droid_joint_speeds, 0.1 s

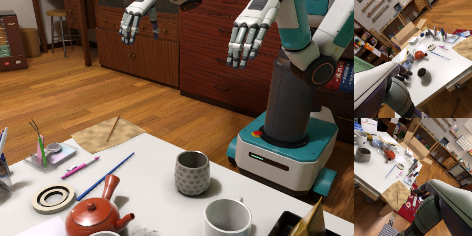R joints -17 53 37 142 52 -76 25, 416 -361 624, 0 0 -100, 100 0 0, 93, tips 15 -10 122, 21 103 119, 4 105 123, -13 105 119, -28 101 98. L joints 26 -14 -35 138 -31 -115 12, 451 5 636, 0 0 -100, -100 0 0, 93, tips 15 10 122, 21 -103 119, 4 -105 123, -13 -106 119, -28 -102 98. Torso joints 100. Camera 1083 308 817, -70 -56 -45, -63 78 1

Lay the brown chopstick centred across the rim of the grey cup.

[0.18, -0.15, -0.08, -0.01, -0.02, -0.16, -0.13, 0.00, 0.000, 0.000, 0.000, 0.000, 0.000, 0.000, 0.000, 0.000, 0.000, 0.000, 0.000, 0.000, 0.000, 0.000, 0.000, -0.05, -0.04, 0.01, 0.00, -0.06, 0.04, -0.06, 0.00, 0.000, 0.000, 0.000, 0.000, 0.000, 0.000, 0.000, 0.000, 0.000, 0.000, 0.000, 0.000, 0.000, 0.000, 0.000, -0.081]
